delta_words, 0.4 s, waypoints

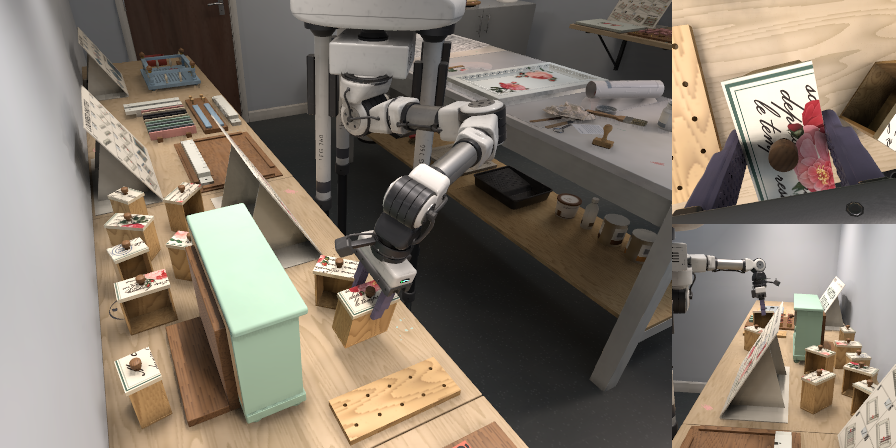R 57 573 621, -25 97 8, -48 -20 85, 57. Base. Camera 718, 0 55 83, 100 0 0

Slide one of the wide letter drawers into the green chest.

R right 2 up 2 tipaway 4 ccw 16 tipleft 2 close 10 B500500500
